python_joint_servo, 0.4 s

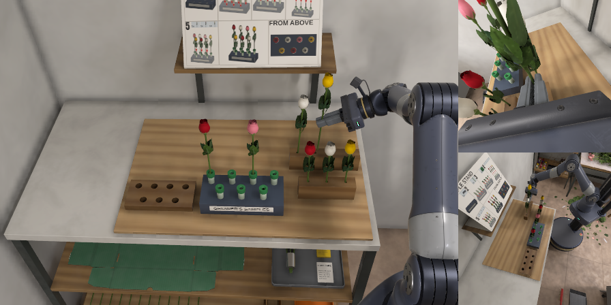R joints 45 57 64 -112 -78 60, 598 -252 1008, 63 65 -43, 72 -70 0, 4. Torso joints 529. Base. Camera -80 624 2014, 55 -42 -72, -65 -76 -5
arm.servo_j([0.785, 0.999, 1.125, -1.958, -1.355, 1.056])
arm.gripper.move(0.004)
torso.move(0.529)
base.move(0.000, 0.000, 0.000)

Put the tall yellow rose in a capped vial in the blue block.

arm.servo_j([0.885, 0.935, 1.145, -1.990, -1.429, 1.069])
arm.gripper.move(0.000)
